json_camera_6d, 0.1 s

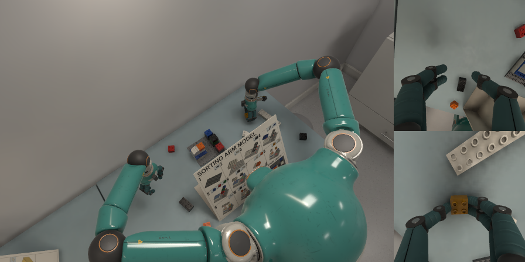R 273 -86 1316, 9 51 86, 25 82 -51, 26, tips 0 -22 144, 12 22 146, -12 21 146. L -174 217 1032, 9 50 86, 55 -74 38, 46, tips 0 32 146, 12 -31 147, -12 -31 147. Base. Camera 1932, -9 -51 -86
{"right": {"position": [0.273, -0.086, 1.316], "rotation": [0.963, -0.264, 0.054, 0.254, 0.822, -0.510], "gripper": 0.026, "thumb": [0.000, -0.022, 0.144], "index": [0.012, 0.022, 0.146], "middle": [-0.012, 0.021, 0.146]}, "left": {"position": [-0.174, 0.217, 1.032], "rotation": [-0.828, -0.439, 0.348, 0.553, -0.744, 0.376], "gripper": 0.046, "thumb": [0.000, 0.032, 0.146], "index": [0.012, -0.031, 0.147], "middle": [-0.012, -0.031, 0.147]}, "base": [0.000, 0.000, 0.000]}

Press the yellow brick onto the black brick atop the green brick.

{"right": {"position": [0.273, -0.088, 1.313], "rotation": [0.963, -0.264, 0.055, 0.254, 0.822, -0.510], "gripper": 0.010, "thumb": [0.000, 0.004, 0.133], "index": [0.012, 0.002, 0.139], "middle": [-0.012, -0.001, 0.138]}, "left": {"position": [-0.174, 0.217, 1.032], "rotation": [-0.828, -0.439, 0.348, 0.553, -0.744, 0.376], "gripper": 0.045, "thumb": [0.000, 0.032, 0.146], "index": [0.012, -0.030, 0.147], "middle": [-0.012, -0.031, 0.147]}, "base": [0.000, 0.000, 0.000]}
